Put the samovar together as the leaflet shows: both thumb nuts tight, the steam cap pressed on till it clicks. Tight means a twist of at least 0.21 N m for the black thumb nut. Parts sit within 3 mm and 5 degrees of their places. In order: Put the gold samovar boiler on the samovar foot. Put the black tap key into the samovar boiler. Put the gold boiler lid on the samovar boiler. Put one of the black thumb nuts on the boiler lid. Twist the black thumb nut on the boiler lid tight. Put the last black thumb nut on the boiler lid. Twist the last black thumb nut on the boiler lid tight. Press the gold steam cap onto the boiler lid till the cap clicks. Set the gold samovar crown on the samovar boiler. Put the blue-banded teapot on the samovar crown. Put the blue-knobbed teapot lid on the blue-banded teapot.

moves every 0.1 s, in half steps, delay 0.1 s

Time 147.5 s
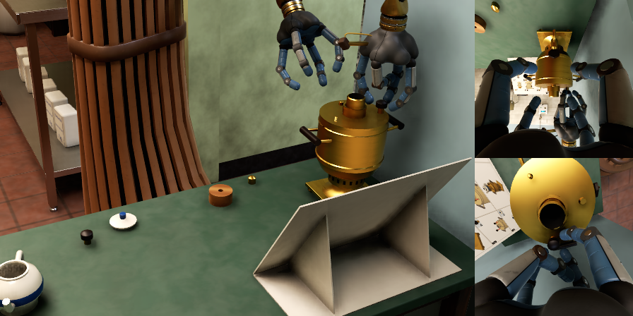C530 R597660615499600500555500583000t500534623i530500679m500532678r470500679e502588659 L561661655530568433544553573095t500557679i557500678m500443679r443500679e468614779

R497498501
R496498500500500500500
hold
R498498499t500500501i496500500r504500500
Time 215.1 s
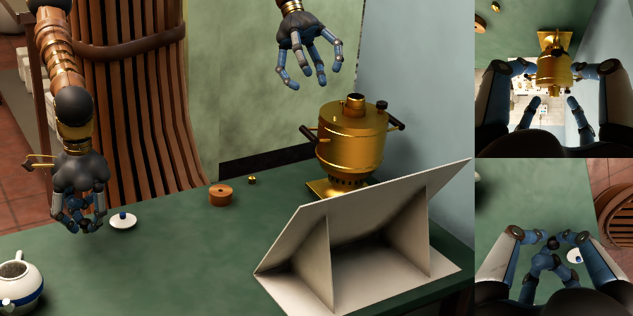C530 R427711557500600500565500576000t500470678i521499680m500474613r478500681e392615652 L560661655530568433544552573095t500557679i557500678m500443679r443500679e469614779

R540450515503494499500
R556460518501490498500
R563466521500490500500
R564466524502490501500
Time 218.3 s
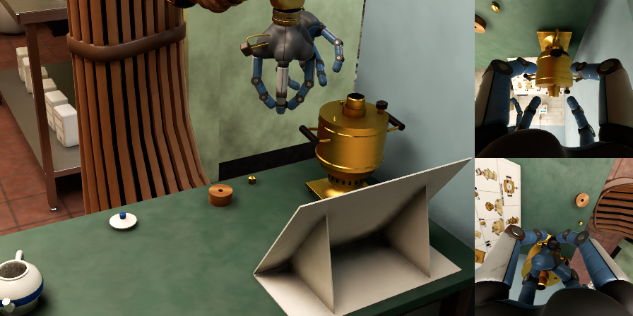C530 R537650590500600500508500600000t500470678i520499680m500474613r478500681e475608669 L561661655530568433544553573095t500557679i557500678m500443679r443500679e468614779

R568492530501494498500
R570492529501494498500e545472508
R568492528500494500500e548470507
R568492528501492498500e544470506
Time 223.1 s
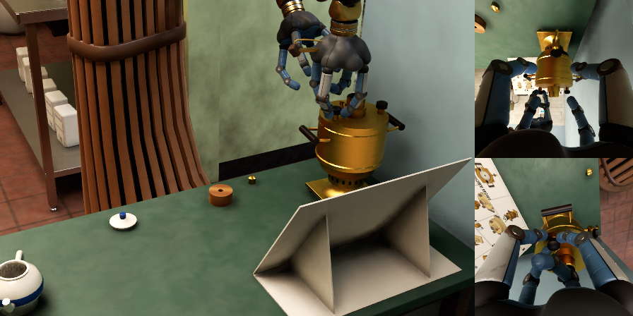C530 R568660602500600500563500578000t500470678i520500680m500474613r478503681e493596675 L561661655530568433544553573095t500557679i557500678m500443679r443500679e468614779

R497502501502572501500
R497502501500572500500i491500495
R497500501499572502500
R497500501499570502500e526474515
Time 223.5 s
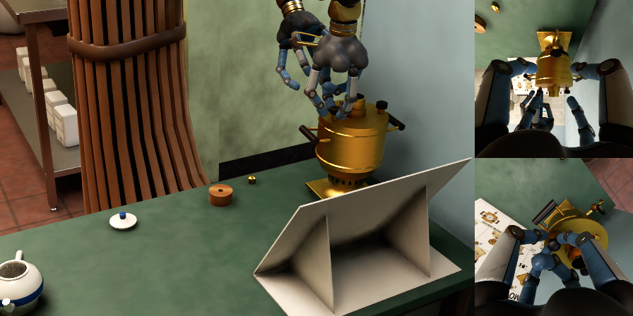C530 R567660602501600500594500533000t500470678i520502680m500474613r478503681e497592679 L561661655530568433544553573095t500557679i557500678m500443679r443500679e468614779

R498500499500570500500
R497500501500572500500
R496500500500566500500
R496500498500540500500
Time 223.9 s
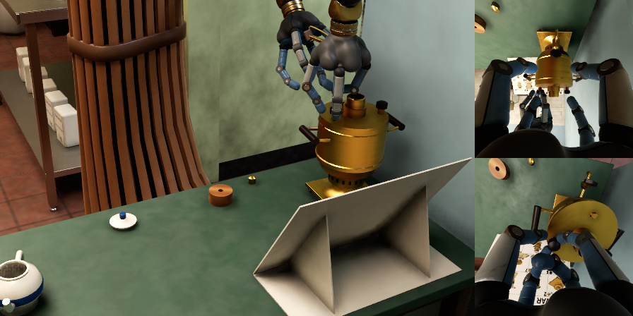C530 R568660602500600500598500480000t500470678i520501680m500474613r478502681e501588683 L561661655530568433544553573095t500557679i557500678m500443679r443500679e468614779

hold
R496500498500502500500
hold
Ri504500500r496500500
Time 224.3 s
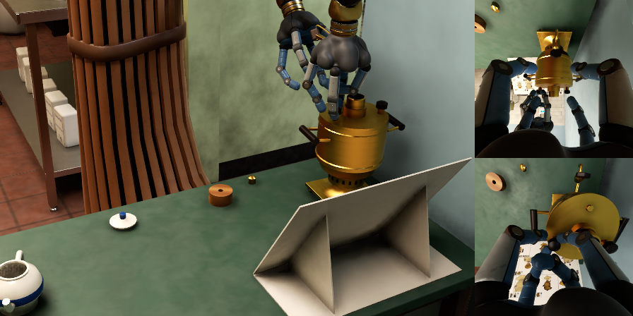C530 R568660602500600500595500468000t500470678i520501680m500474613r478502681e502586684 L561661655530568433544553573095t500557679i557500678m500443679r443500679e468614779

hold
Ri504500500r496500500
Ri504500500r495500500
Ri504500500r497499500
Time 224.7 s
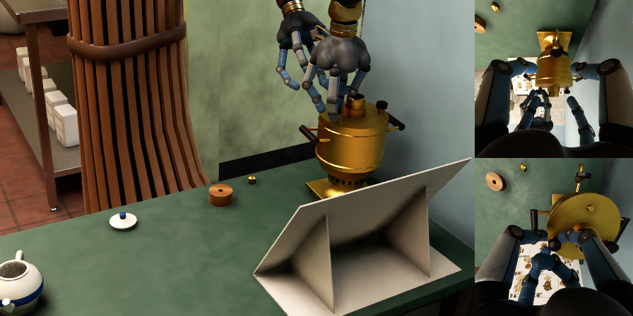C530 R568660602500600500595500468000t500470678i524501680m500474613r474502681e502586684 L561661655530568433544553573095t500557679i557500678m500443679r443500679e468614779

Ri504499500r496499500
Rr497498499
R497498501
Ri501499499r499499499
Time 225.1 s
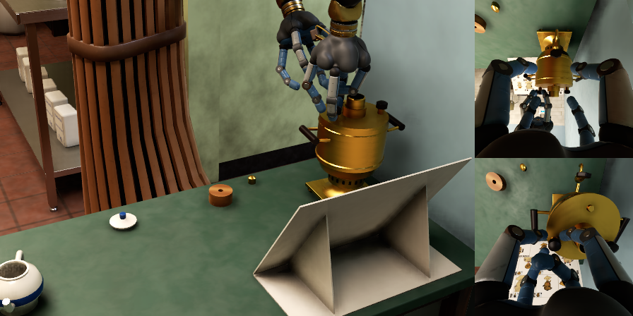C530 R568660602500600500595500469000t500470678i529501680m500474613r470501680e502586684 L561661655530568433544553573095t500557679i557500678m500443679r443500679e468614779

Rr500500499
hold
Ri501500500
hold
R497498501500492500500
R497498501500458500500e496506489
R498500499500420500500
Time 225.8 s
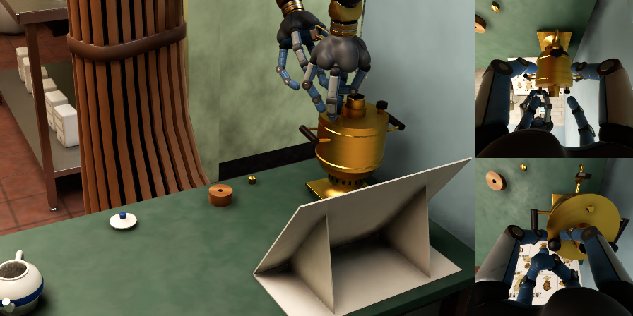C530 R568660602500600500596500471000t500470679i530500679m500474613r470500679e502587684 L561661655530568433544553573095t500557679i557500678m500443679r443500679e468614779

R496498498500402500500
R496500500500400500500e479526474
R496498500501400498500
R497498501501400498500
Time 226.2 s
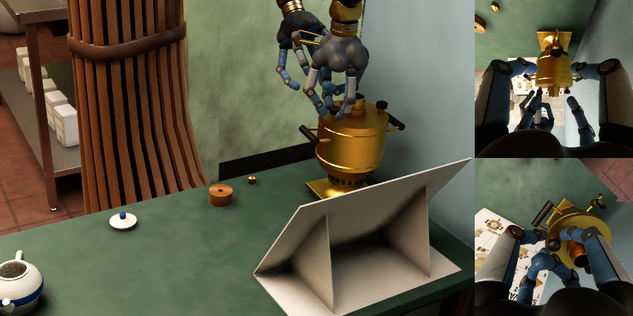C530 R567660602499600500593501538000t500469679i530500679m500474613r470500679e497592679 L561661655530568433544553573095t500557679i557500678m500443679r443500679e468614779

R497498501500402500500e480520473
R498498499500402500500
R497498501503400499500e484516474
R496500498503408499500
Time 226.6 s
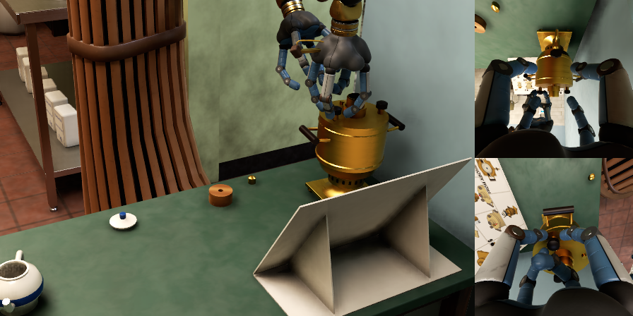C530 R568660602499600499541501591000t500469679i530500679m500474613r470500679e492597674 L561661655530568433544553573095t500557679i557500678m500443679r443500679e468614779

R498500499501444498500
R496500500501480498500
R497498501
hold
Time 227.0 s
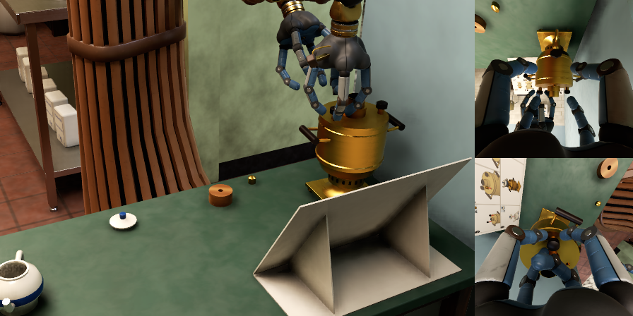C530 R567660602500600500496500600000t500469679i530500679m500474613r470500679e489599670 L561661655530568433544553573095t500557679i557500678m500443679r443500679e468614779

Ri496500500r504500500
hold
Ri496500500r504500500
Ri496500500r504500500
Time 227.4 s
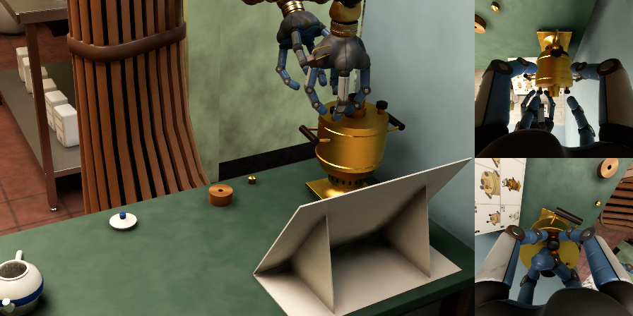C530 R567660602500600501497499600000t500469679i527500679m500474613r473500679e489599670 L561661655530568433544553573095t500557679i557500678m500443679r443500679e468614779

Ri496500500r504500500
Ri496500500r504500500
Ri496500500r504499500
Ri496500500r504499500
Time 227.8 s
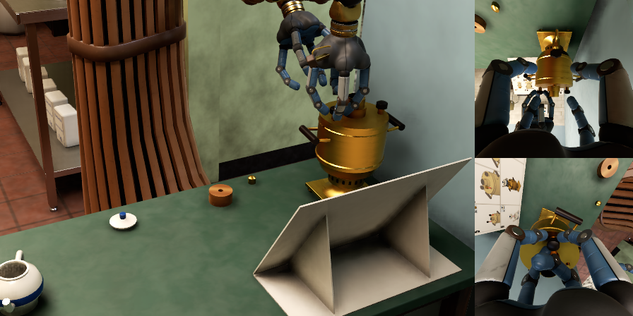C530 R567660602500600501497499600000t500469679i522500679m500474613r477500680e489599670 L561661655530568433544553573095t500557679i557500678m500443679r443500679e468614779

Ri496500500r504499500
Ri496500500r504499500
Rr505499499
Ri495501499r507499497
Ri493501498r509500496
R496500500500508500500i492501496
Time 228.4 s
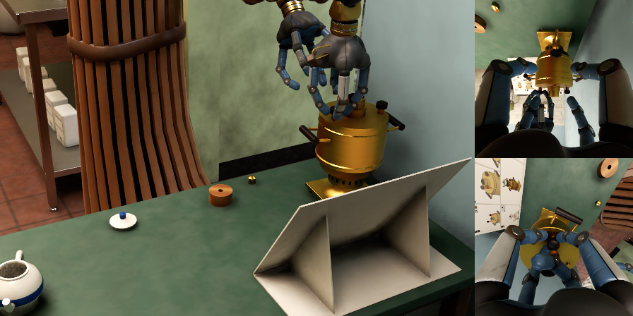C530 R567660602500600501497499600000t500470678i520500681m500474613r478500681e489599670 L561661655530568433544553573095t500557679i557500678m500443679r443500679e468614779

R496500500500544500500i491501496r509500496
R497500501499580502500e521482521
R497500501499596502500
R497500501500600500500e527476526
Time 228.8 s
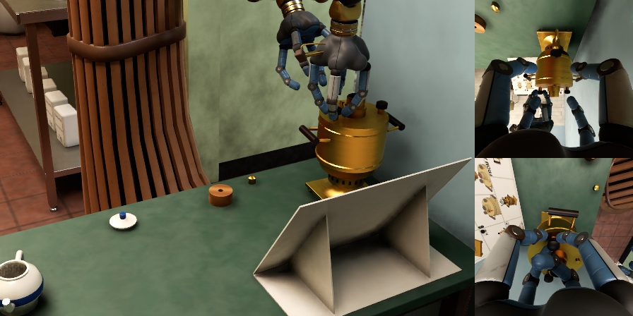C530 R567660602500600500537500593000t500470678i520500681m500474613r477502681e491598673 L561661655530568433544553573095t500557679i557500678m500443679r443500679e468614779

R497500501500600500500
R497500501499600502500e528472525
R498500499499600502500
R497500501499600502500
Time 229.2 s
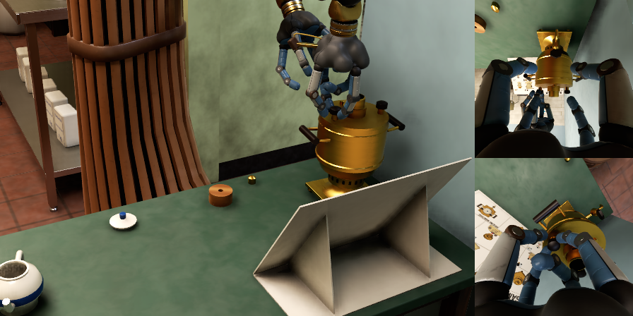C530 R568660602500600500591500540000t500470678i520500681m500474613r477502681e497593679 L561661655530568433544553573095t500557679i557500678m500443679r443500679e468614779

R497500501500600500500e530468521
R496500498500592500500
R496500498499556502500
R496500500499520502500
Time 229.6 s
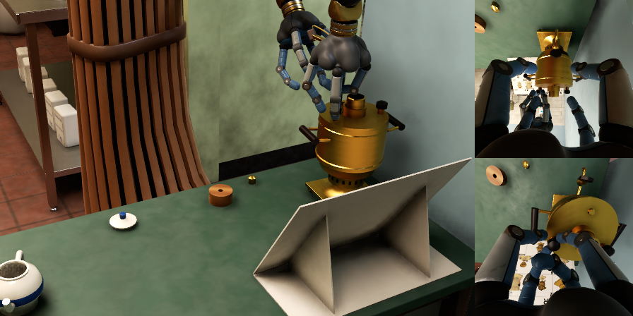C530 R568660602500600501596500472000t500470678i520501681m500474613r478502681e502586683 L561661655530568433544553573095t500557679i557500678m500443679r443500679e468614779

hold
hold
R496500498i504500500r496500500
hold
Ri504500500r496500500
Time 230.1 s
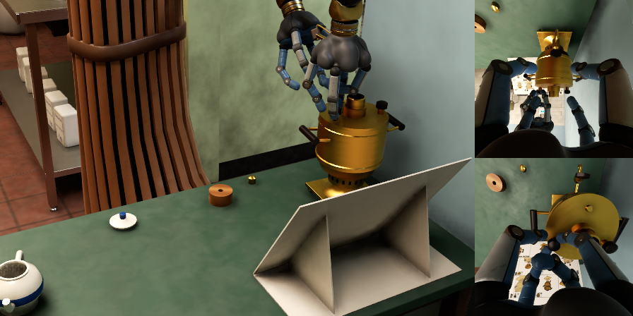C530 R568660602500600500595500468000t500470678i521501681m500474613r477502681e503586684 L561661655530568433544553573095t500557679i557500678m500443679r443500679e468614779

Ri504500500r495500500
Ri504500500r497499500
Ri504499500r497498500
Ri504499500r497498499
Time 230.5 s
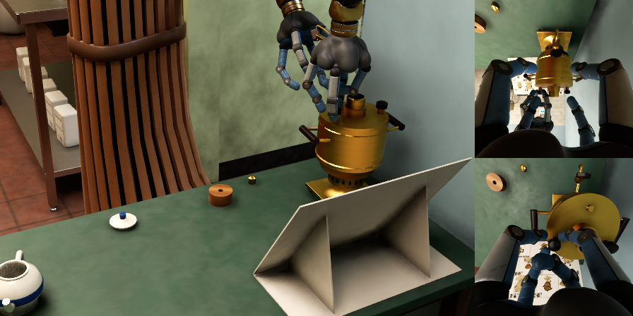C530 R568660602500600500595500468000t500470678i526501680m500474613r472502681e503586684 L561661655530568433544553573095t500557679i557500678m500443679r443500679e468614779

Ri504499500
Rr499499499
Ri501500499r501500499
Rr501500499
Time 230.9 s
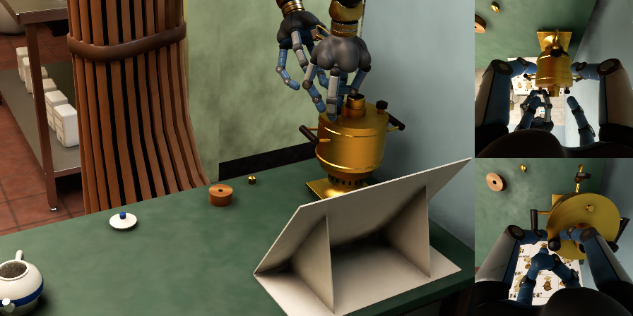C530 R568660602500600500595500468000t500469679i530500680m500474613r470500679e503586684 L561661655530568433544553573095t500557679i557500678m500443679r443500679e468614779

hold
R497498501500492500500i500500499
R497498501500456500500
R496498500500420500500e482522482
R496498500501404498500
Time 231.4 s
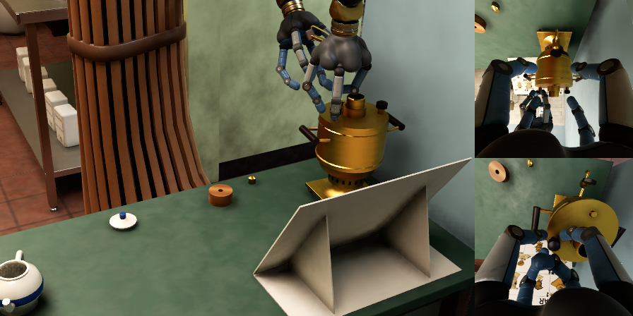C530 R568660602499600500600501491000t500469679i530500679m500474613r471500679e501587683 L561661655530568433544553573095t500557679i557500678m500443679r443500679e468614779

R497498501501400498500e476526475
R496500500500400500500
R496500498501400498500e478522472
R497500501501400498500
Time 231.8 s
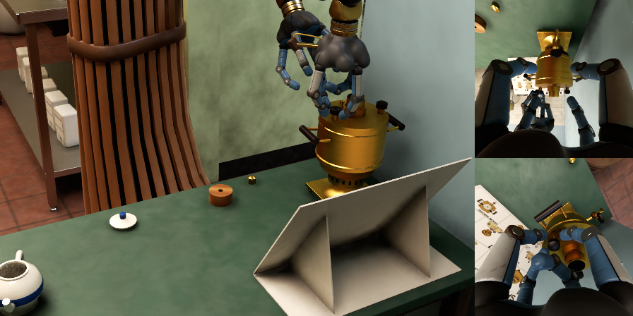C530 R567660602499600500578501562000t500469679i530500679m500474613r471500679e496593678 L561661655530568433544553573095t500557679i557500678m500443679r443500679e468614779

R498498499501402498500
R497498501500400500500e484516473
R498498499500408500500
R497500501501444498500
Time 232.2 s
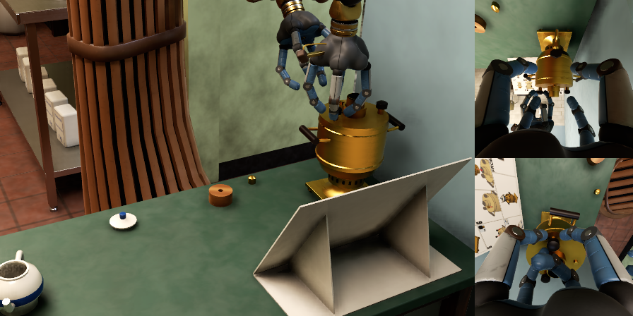C530 R567660602499600499513501599000t500469679i530500679m500474613r471500679e491598672 L561661655530568433544553573095t500557679i557500678m500443679r443500679e468614779

R496500500501482498500
hold
R497498501500500500500
hold
Ri496500500r504500500
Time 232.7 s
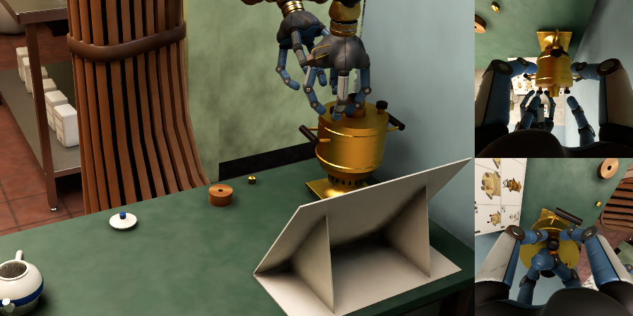C530 R567660602500600500497500600000t500469679i530500679m500474613r471500679e489600670 L561661655530568433544553573095t500557679i557500678m500443679r443500679e468614779

hold
Ri496500500r504500500
Ri496500500r504500500
Ri496500500r504500500
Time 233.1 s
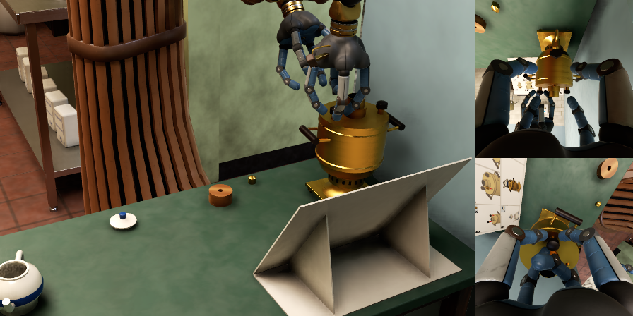C530 R567660602500600500497500600000t500469679i526500679m500474613r474500679e489599670 L561661655530568433544553573095t500557679i557500678m500443679r443500679e468614779

Ri496500500r504500500
Ri496500500r504500500
Ri496500500r504499500
Ri496500500r504499500
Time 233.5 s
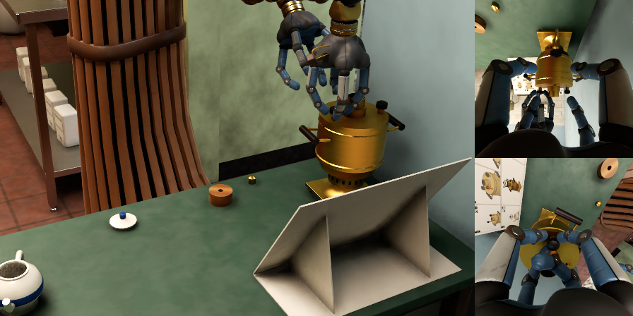C530 R567660602500600500497500600000t500469679i522500679m500474613r477500680e489599670 L561661655530568433544553573095t500557679i557500678m500443679r443500679e468614779

Ri496500500
Rr505499499
Ri495501499r507500498
Ri494501498r508500497
R496500498500508500500i492501497r509500496
R496500498500544500500i492501496
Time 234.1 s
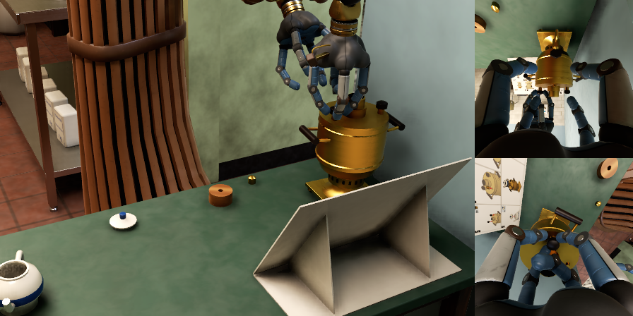C530 R567660602500600500497500600000t500470678i520500681m500474613r477500682e489599670 L561661655530568433544553573095t500557679i557500678m500443679r443500679e468614779

R496502500500580500500e524482520
R497500501500596500500
R497500501500600500500
R498500499500600500500e529474523
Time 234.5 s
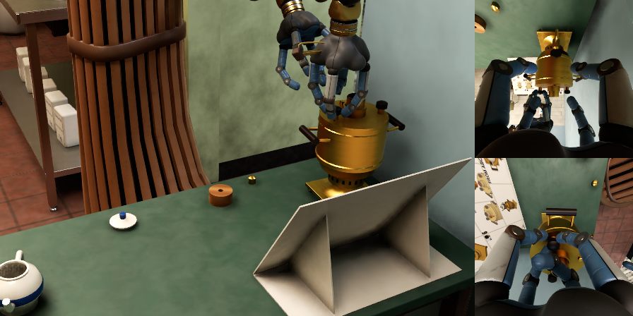C530 R567660602500600500546500589000t500470678i519501680m500474613r477502682e492597674 L561661655530568433544553573095t500557679i557500678m500443679r443500679e468614779

R498500499500600500500
R498500499499600502500e531470524
R496500498499600502500
R496500498500600500500e531468519
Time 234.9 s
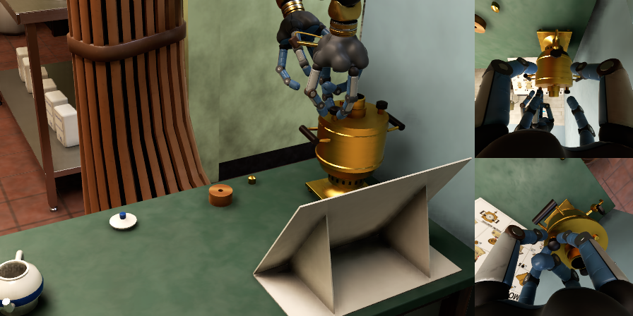C530 R568660602500600500595500532000t500470678i520501680m500474613r478502681e498591680 L561661655530568433544553573095t500557679i557500678m500443679r443500679e468614779

R496500500500594500500
R496500500499558502500i493500497r507498497
R496500498
hold
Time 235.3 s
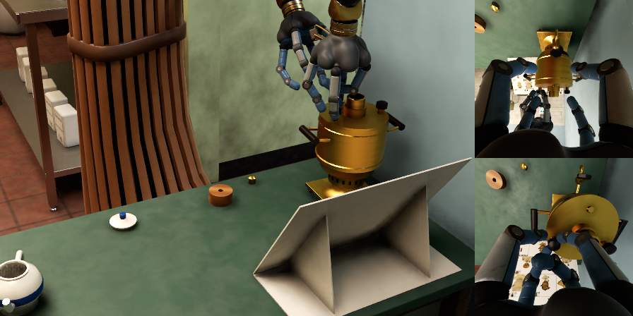C530 R568660602500600500595500469000t500470678i520501680m500474613r478502681e503586684 L561661655530568433544553573095t500557679i557500678m500443679r443500679e468614779

hold
Ri504500500r496500500
hold
Ri504500500r496500500
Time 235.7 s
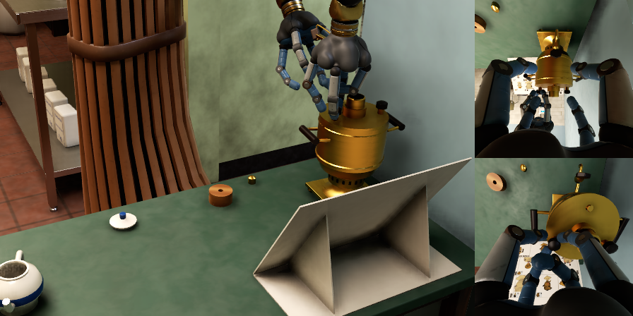C530 R568660602500600500595500469000t500470678i522501680m500474613r477502681e503586684 L561661655530568433544553573095t500557679i557500678m500443679r443500679e468614779

Ri504500500r496500500
R497498501i504500500
Ri504499500r497499500
Ri504499500r497498500
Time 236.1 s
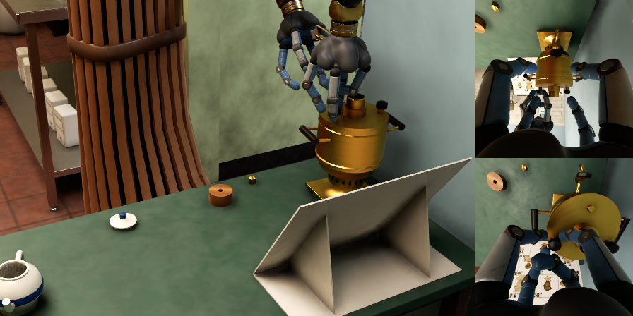C530 R568660602500600500595500469000t500470678i527501680m500474613r473502681e503586684 L561661655530568433544553573095t500557679i557500678m500443679r443500679e468614779

Rr497498499
Ri501500499
Rr499499499
Rr500500499
hold
R497498501501494498500
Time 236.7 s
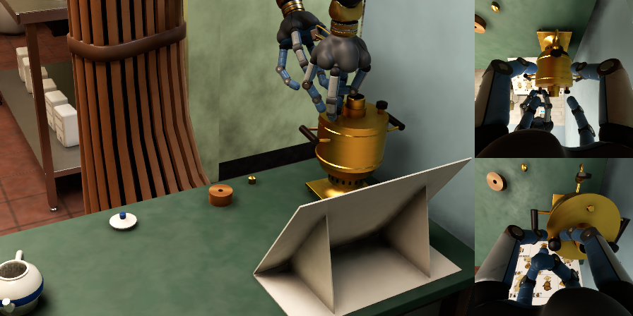C530 R568660602500600500595500469000t500469679i530500679m500474613r470500679e503586684 L561661655530568433544553573095t500557679i557500678m500443679r443500679e468614779

R497498501501458498500
R496500500500420500500e483522481
R496500500500402500500
R497498501500400500500
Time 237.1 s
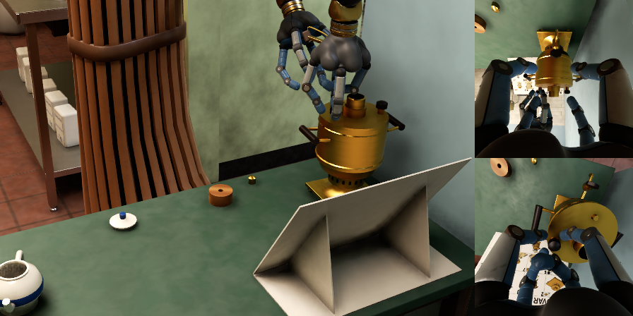C530 R567660602500600500600500500000t500469679i530500679m500474613r470500679e500589682 L561661655530568433544553573095t500557679i557500678m500443679r443500679e468614779

R497498501500400500500e477524474
R497500501501400498500
R497500501501400498500e479520474
R496500498501402498500
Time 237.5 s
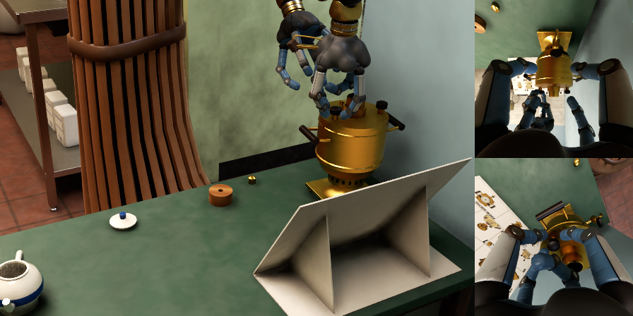C530 R567660602499600500572501570000t500469679i530500679m500474613r470500679e494595677 L561661655530568433544553573095t500557679i557500678m500443679r443500679e468614779

R498498499503402499500
R498498499500408500500e485514475
R497498501501442498500
R497498501501480498500
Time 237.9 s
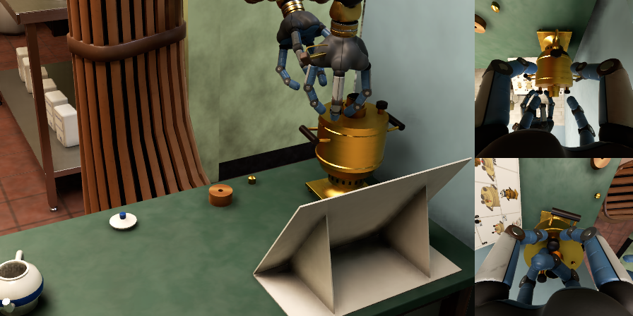C530 R567660602499600500506500600000t500469679i530500679m500474613r470500679e490599671 L561661655530568433544553573095t500557679i557500678m500443679r443500679e468614779

hold
hold
R497498501i496500500r504500500
hold
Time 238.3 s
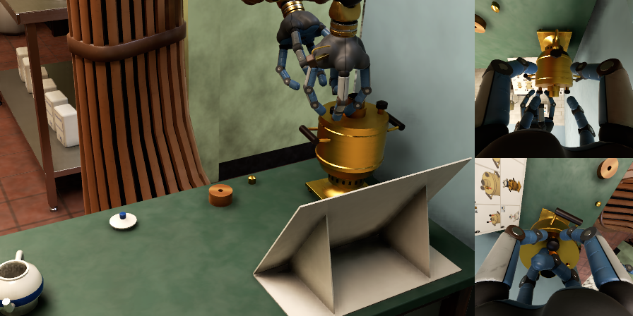C530 R567660602500600500497500600000t500469679i530500679m500474613r470500679e489599670 L561661655530568433544553573095t500557679i557500678m500443679r443500679e468614779

Ri496500500r504500500
Ri496500500r504500500
Ri496500500r504500500
Ri496500500r504500500
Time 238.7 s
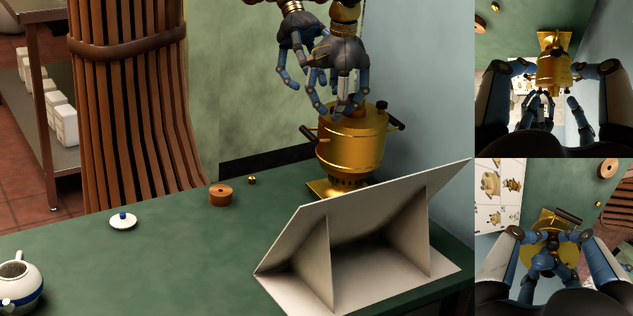C530 R567660602500600500497500600000t500469679i525500680m500474613r475500679e489599671 L561661655530568433544553573095t500557679i557500678m500443679r443500679e468614779

Ri496500500r504499500
Ri496500500r504499500
Ri496500499r504499500
Ri494499498r504499500
Ri494499498
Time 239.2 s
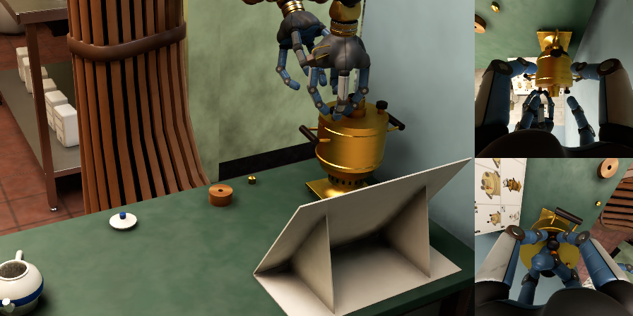C530 R567660602500600500497500600000t500469679i521500680m500474613r477500681e489599671 L561661655530568433544553573095t500557679i557500678m500443679r443500679e468614779

Ri493499497r506499498
R498500499500508500500i492499497r508500497
R498500499500542500500i491499496r509500496
R496500498500580500500e522482519
R497498501500598500500
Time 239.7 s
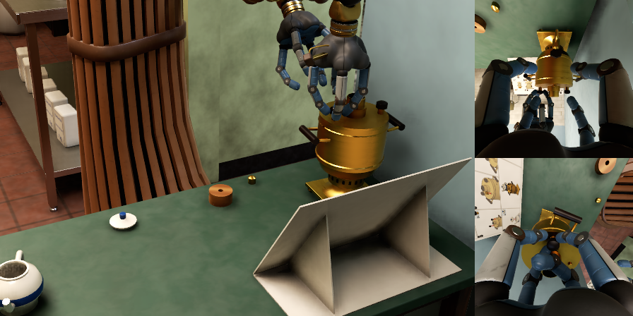C530 R567660602500600500511500599000t500470678i519499680m500474613r477501681e490599671 L561661655530568433544553573095t500557679i557500678m500443679r443500679e468614779

R497498501500600500500
R496498498499600502500e529474523
R496498498499600502500
R498498499500600500500e531470524
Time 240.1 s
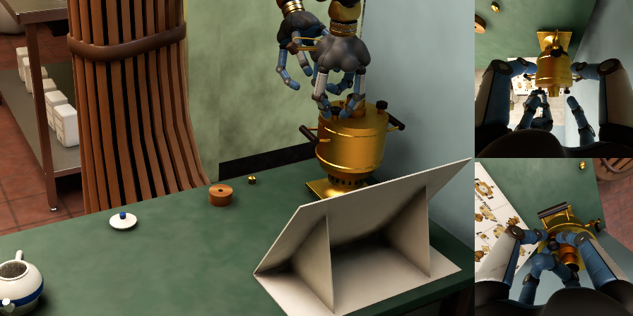C530 R567660602500600500576500565000t500470678i519499680m500474613r477503681e495594677 L561661655530568433544553573095t500557679i557500678m500443679r443500679e468614779

R496498498500600500500
R496498498499600502500
R494498499499592502500e529468518
R494498499499558502500
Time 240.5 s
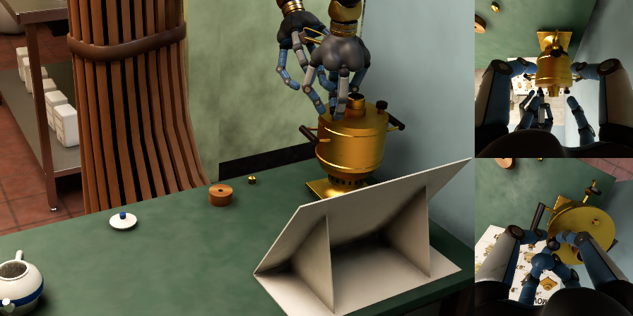C530 R568660602500600500600500494000t500470678i520499680m500474613r478503681e500588682 L561661655530568433544553573095t500557679i557500678m500443679r443500679e468614779

hold
hold
hold
Ri504500500r496500500
hold
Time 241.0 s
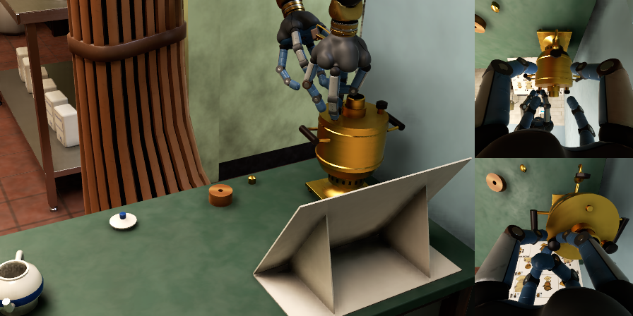C530 R568660602500600500595500468000t500470678i520500680m500474613r478504681e503585684 L561661655530568433544553573095t500557679i557500678m500443679r443500679e468614779

Ri504499500r496500500
Ri504499500r495500500
Ri504500500r497499500
Ri504500500r497498499
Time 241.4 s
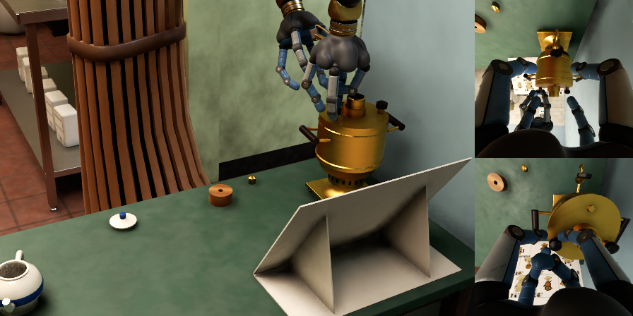C530 R567660602500600500595500469000t500470678i525500680m500474613r473503681e503586684 L561661655530568433544553573095t500557679i557500678m500443679r443500679e468614779

Ri504500500r498498499
Rr498498499
Ri502500499r500498499
Rr500499499
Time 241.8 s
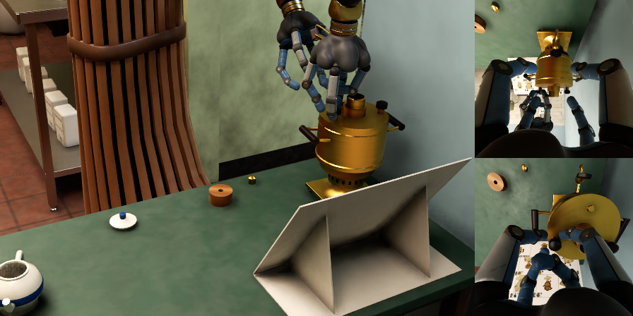C530 R567660602499600500595501469000t500470678i530500680m500474613r470501680e503586684 L561661655530568433544553573095t500557679i557500678m500443679r443500679e468614779

Ri500500499
hold
R498498499501494498500
R498498499501458498500
R497498501500420500500
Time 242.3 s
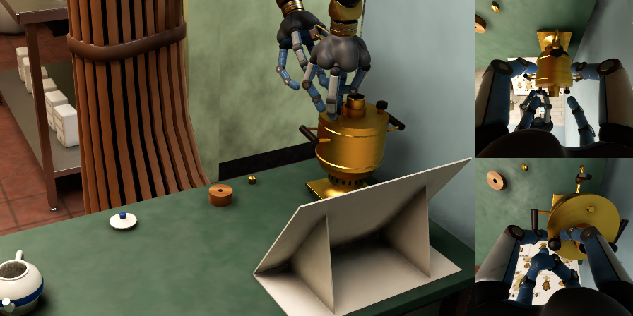C530 R568660602500600500597500475000t500469679i530500679m500474613r470500679e503586684 L561661655530568433544553573095t500557679i557500678m500443679r443500679e468614779

R497500501500402500500e476528475
R497500501501400498500
R497498501501400498500e476524475
R497498501500400500500
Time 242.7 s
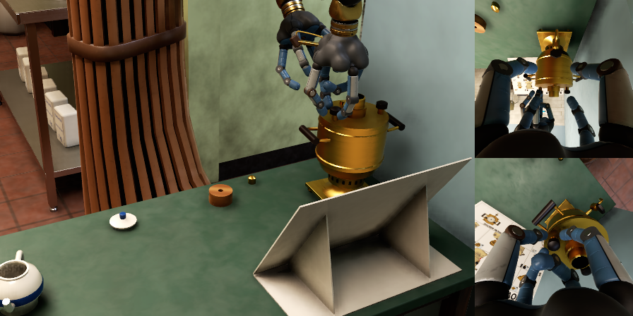C530 R567660602500600500589500546000t500469679i530500679m500474613r470500679e497592679 L561661655530568433544553573095t500557679i557500678m500443679r443500679e468614779

R497500501500400500500
R496500500501402498500e480520473
R497498501501402498500
R498498499501408498500e485512475
